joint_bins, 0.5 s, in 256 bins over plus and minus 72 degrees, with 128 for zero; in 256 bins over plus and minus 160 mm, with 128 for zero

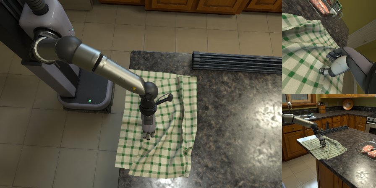R joints 139 18 -12 70 -49 -57 91, 549 -449 947, 3 -3 -100, 4 -100 3, 38, tips 13 14 105, 18 65 105, 3 66 105, -11 67 102. Torso joints 660. Camera 519 -581 1767, -2 32 -95, 100 7 0

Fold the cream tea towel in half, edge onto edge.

126 128 127 129 128 131 130 132 128 125 128 128 130 128 128 128 128 128 128 128 128
